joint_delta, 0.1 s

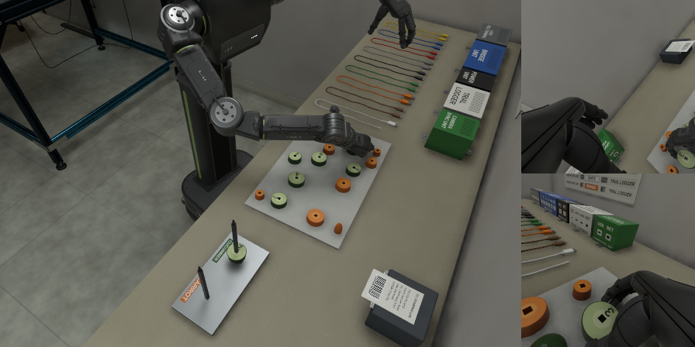R joints 58 14 -65 65 79 -50 7, 586 55 25, -28 37 -88, 79 61 0, 49, tips 12 5 105, 20 65 106, 6 67 105, -8 34 55, -18 33 50. L joints 134 31 -112 93 95 -71 60, 566 109 371, 0 0 -100, -100 0 0, 81, tips 13 10 103, 18 -89 104, 3 -90 105, -11 -90 102, -24 -88 86. Torso joints 733. Base. Camera 951 -752 828, -47 47 -75, 71 70 0

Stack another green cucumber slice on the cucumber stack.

R507504502510499492510482t501514500i499495499m500494499r500500498l501500498 B500500500
